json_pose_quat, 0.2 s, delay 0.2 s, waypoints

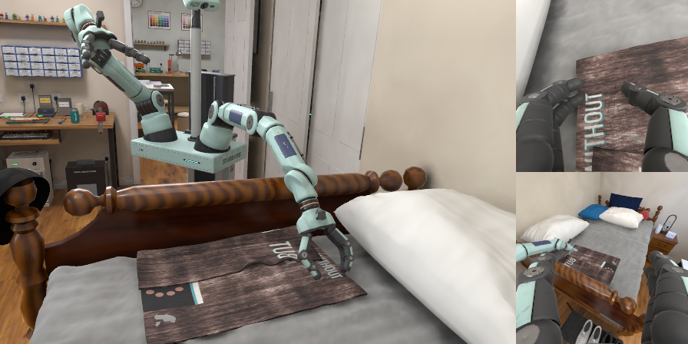R 710 242 1450, 30 87 -39, 94 -33 0, 152, tips 0 -92 177, 15 91 178, -15 91 178. L 639 956 919, 41 55 -73, 72 -68 -12, 65, tips 0 45 176, 15 -43 178, -15 -43 178. Camera 1598 1186 1526, -85 -42 -32, -46 89 5
{"right": {"position": [0.710, 0.242, 1.450], "rotation": [0.321, -0.679, -0.483, -0.450], "gripper": 0.152, "thumb": [0.000, -0.092, 0.177], "index": [0.015, 0.091, 0.178], "middle": [-0.015, 0.091, 0.178]}, "left": {"position": [0.639, 0.956, 0.919], "rotation": [0.196, -0.862, -0.346, -0.314], "gripper": 0.065, "thumb": [0.000, 0.045, 0.176], "index": [0.015, -0.043, 0.178], "middle": [-0.015, -0.043, 0.178]}}

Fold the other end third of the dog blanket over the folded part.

{"right": {"rotation": [0.319, -0.682, -0.478, -0.452], "index": [0.015, 0.090, 0.178]}, "left": {"position": [0.640, 0.957, 0.907], "rotation": [0.201, -0.860, -0.344, -0.318]}}
